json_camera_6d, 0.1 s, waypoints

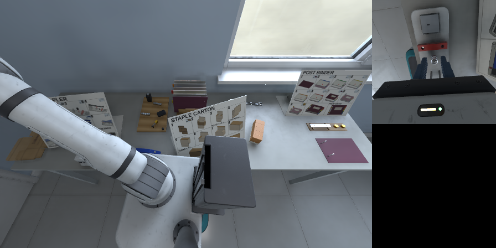R -488 181 764, 0 53 85, 3 -85 53, 30. Base. Head -85 58. Camera 793, 0 -53 -85
{"arm": {"position": [-0.488, 0.181, 0.764], "rotation": [-1.000, -0.024, 0.011, 0.026, -0.845, 0.534], "gripper": 0.030}, "base": [0.000, 0.000, 0.000], "head": [-1.483, 1.011]}

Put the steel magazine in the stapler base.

{"arm": {"position": [-0.475, 0.164, 0.739], "rotation": [-1.000, -0.024, 0.011, 0.026, -0.845, 0.533], "gripper": 0.034}, "base": [0.000, 0.000, 0.000], "head": [-1.471, 1.013]}
